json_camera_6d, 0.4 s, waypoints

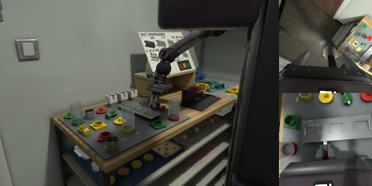R 72 67 1027, -29 96 -3, -71 -20 68, 14. L -366 -169 406, 1 96 29, 34 -28 90, 110. Base. Camera 411, -1 -96 -30
{"right": {"position": [0.072, 0.067, 1.027], "rotation": [-0.643, -0.213, -0.736, -0.710, -0.195, 0.677], "gripper": 0.014}, "left": {"position": [-0.366, -0.169, 0.406], "rotation": [-0.940, -0.089, 0.331, 0.342, -0.280, 0.897], "gripper": 0.110}, "base": [0.000, 0.000, 0.000]}

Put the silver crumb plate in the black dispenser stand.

{"right": {"position": [0.102, -0.017, 0.987], "rotation": [-0.709, -0.248, -0.661, -0.623, -0.218, 0.751], "gripper": 0.007}, "left": {"position": [-0.366, -0.170, 0.405], "rotation": [-0.940, -0.089, 0.331, 0.342, -0.282, 0.896], "gripper": 0.110}, "base": [0.000, 0.000, 0.001]}
